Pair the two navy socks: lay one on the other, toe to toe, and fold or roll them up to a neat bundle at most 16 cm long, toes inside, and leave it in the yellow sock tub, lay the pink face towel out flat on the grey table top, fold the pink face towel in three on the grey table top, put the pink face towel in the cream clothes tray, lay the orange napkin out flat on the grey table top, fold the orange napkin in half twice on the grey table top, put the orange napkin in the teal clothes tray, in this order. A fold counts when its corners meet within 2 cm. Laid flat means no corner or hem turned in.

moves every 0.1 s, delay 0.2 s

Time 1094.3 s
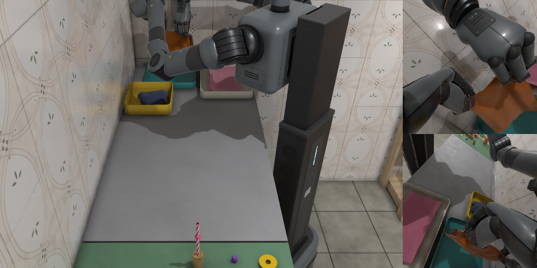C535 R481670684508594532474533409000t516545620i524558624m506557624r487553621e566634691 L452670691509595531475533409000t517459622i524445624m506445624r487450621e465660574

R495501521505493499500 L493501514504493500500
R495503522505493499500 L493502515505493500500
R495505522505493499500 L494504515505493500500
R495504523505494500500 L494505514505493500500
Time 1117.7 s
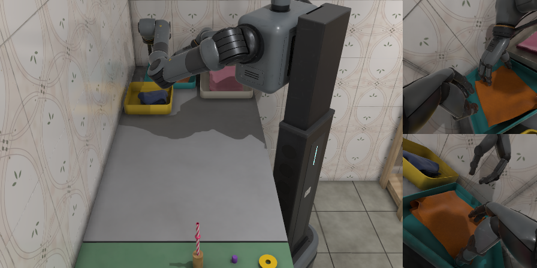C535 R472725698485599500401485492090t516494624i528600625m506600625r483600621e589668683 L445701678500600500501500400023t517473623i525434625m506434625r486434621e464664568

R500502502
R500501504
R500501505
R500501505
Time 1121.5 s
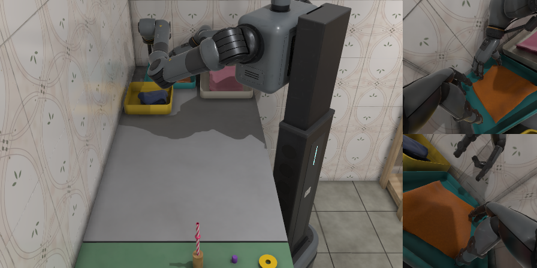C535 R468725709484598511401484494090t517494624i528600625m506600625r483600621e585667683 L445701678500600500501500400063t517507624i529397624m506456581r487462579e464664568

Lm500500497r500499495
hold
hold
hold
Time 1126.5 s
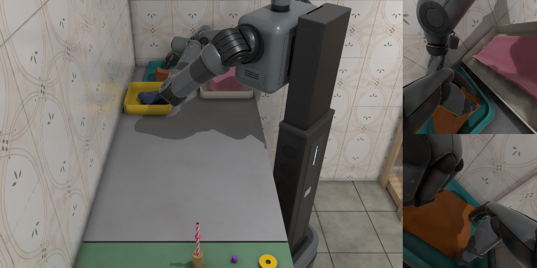C535 R468725709484598511401484494090t517494624i528600625m506600625r483600621e585667683 L484720674499600500485500401003t516467624i525440625m506456575r487460567e474679562

L499503500501493500500
L499504500502493499500
Rt500499500 L500505500502493499500
L500507500501493500500
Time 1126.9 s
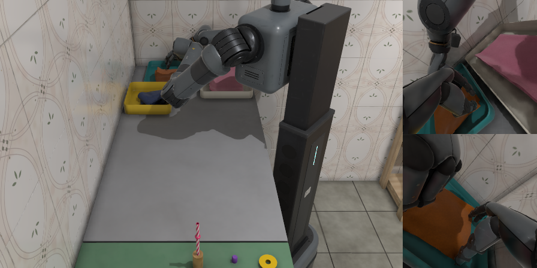C535 R468725709484598511401484495089t517494624i528600625m506600625r483600621e585667683 L483721674500600502495502400003t516467624i525440625m506456575r487460567e476681561

L500508500501493500500
L500510500501495500500
L499511499
L499507499
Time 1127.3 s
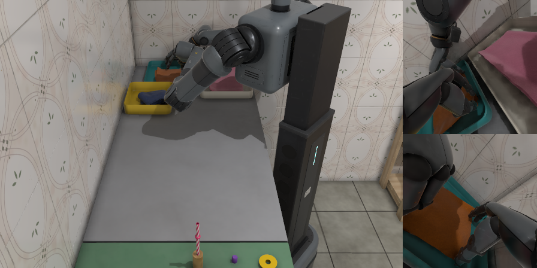C535 R468725709484598511401484495090t517494624i528600625m506600625r483600621e585667683 L484724674500600503503503400003t516467624i525440625m506456575r487460567e479684559

hold
Rt500500499
hold
hold
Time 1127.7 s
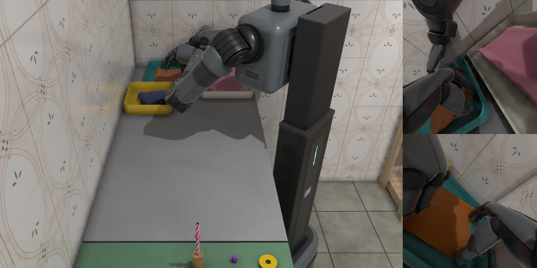C535 R468725709484598511401484495090t517493624i528600625m506600625r483600621e585667683 L483726674500600504503504400003t516467624i525440625m506456575r487460567e480684559

L500501500
L500502500
L500503501
Rt501501501 L500503501
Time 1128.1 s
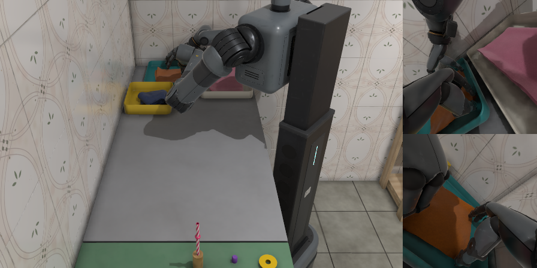C535 R468725709484598511401484495091t517493623i528600625m506600625r483600621e585667683 L483726674500600504503504400003t516467624i525440625m506456575r487460567e480684559

L500503500
hold
hold
Lt501500500
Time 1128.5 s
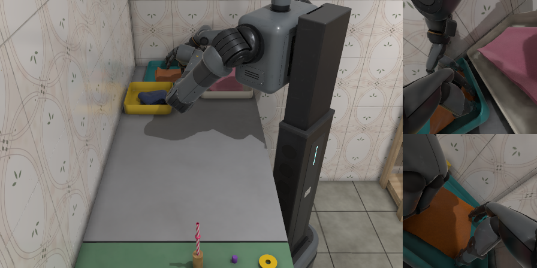C535 R468725709484598511401484494090t517494624i528600625m506600625r483600621e585667683 L483727674500600504503504400003t516467624i525440625m506456575r487460567e480684559

L500504500498499500500
L500504501497499500500
L500504501496500500500
L500504501496500500500
L500503500497500500500
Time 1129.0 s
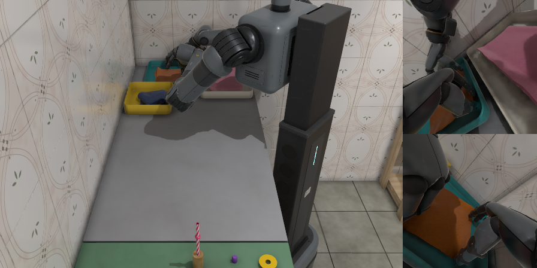C535 R468725709484598511401484494090t517494624i528600625m506600625r483600621e585667683 L483727675500600500504500400002t517467624i525441625m506456575r487460567e480683561

hold
L499504499
Li500498501
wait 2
Li500497501
L500504499500500500500
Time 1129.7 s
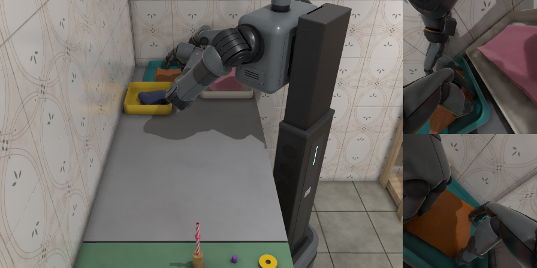C535 R468725709484598511401484495090t517494624i528600625m506600625r483600621e585667683 L483727675500600499504499400002t517467624i525441625m506456575r487460567e480683562

L500503499501500500500
Rt500499500 L500503499501500500500
Li500497501
L499504499500500500500i500496500
hold
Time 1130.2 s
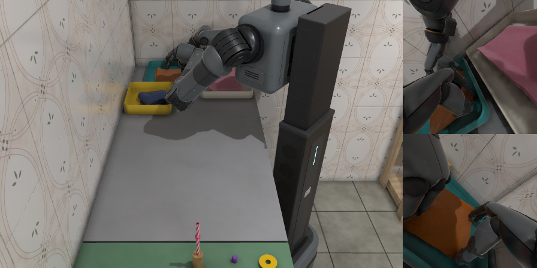C535 R468725709484598511401484494090t517493624i528600625m506600625r483600621e585667683 L483727675500600501504501400002t517467624i525441625m506456575r487460567e480683561

L500503499
Li500497501
Lt499499500
Rt500501500 Lt500495499i500503499m500500499r500500499
Lt500492498i499506498m500500497r500500497
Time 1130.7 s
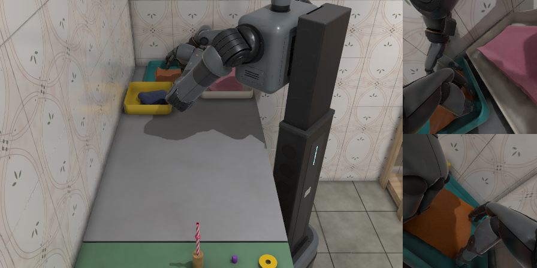C535 R468725709484598511401484494091t517493624i528600625m506600625r483600621e585667683 L483727674500600501504501400002t517467624i525439625m506456575r487460567e480684561

Lt501494498
Lt501493498i500507498m500500497r500500497
L500502499t502486495i499514495m500500497r500500497
L500502498t503478490i498522489m500500497r500500497
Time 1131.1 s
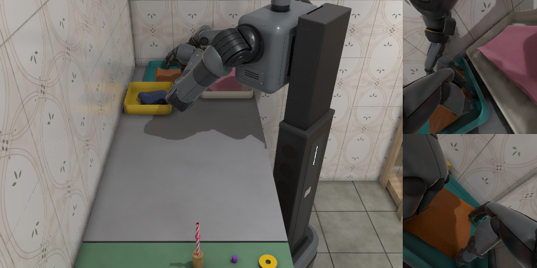C535 R468725709484598511401484495090t517493623i528600625m506600625r483600621e585667683 L483727674500600501504501400000t517461622i524443623m506456572r487460564e480684561

L499502498t503479490i499519490m500500497r500500497
L499501498m500500497r500500497
L500501499i499517491m500500497
L500502499i499518491m500500497r500499498
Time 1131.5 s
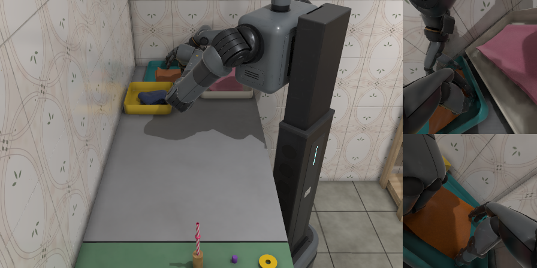C535 R468725709484598511401484495090t517493623i528600625m506600625r483600621e585667683 L483728674500600501504501400000t515454620i524450621m506456568r487460560e480684560

Lm500500497r500499498
Lt505482491i499518490m500499498
Lm500499498r500499499
Lt506482492
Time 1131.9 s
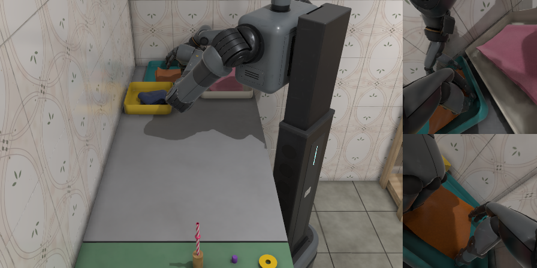C535 R468725709484598511401484495090t517493623i528600625m506600625r483600621e585667683 L483728673500600501504501400000t513452619i524452621m506455564r487459557e480684560

Lr500499499
Lr500499499
Lt507485493
Li499514492
L500500500t504510505i501490505m500501512r500502511
